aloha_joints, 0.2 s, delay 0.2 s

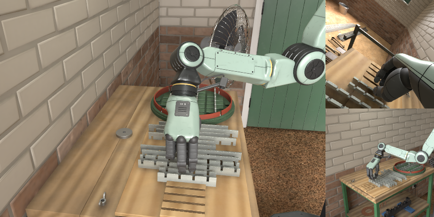R joints -3 21 82 34 -88 -65, 619 147 66, -1 -1 -100, 32 95 -1, 9, tips 20 42 149, 31 70 150, 8 70 149, -14 48 80. Torso joints 768. Base. Camera 776 733 514, -14 -88 -44, -99 16 -1
[-0.049, 0.362, 1.438, 0.590, -1.544, -1.132, 0.08, 0.020, 0.042, 0.149, 0.031, 0.070, 0.150, 0.008, 0.070, 0.149, -0.014, 0.048, 0.080, 0.768, 0.000, 0.000, 0.000]

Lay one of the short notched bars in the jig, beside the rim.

[-0.056, 0.359, 1.388, 0.595, -1.490, -1.157, 0.08, 0.020, 0.042, 0.149, 0.031, 0.070, 0.149, 0.008, 0.070, 0.149, -0.014, 0.048, 0.080, 0.768, 0.000, 0.000, 0.000]
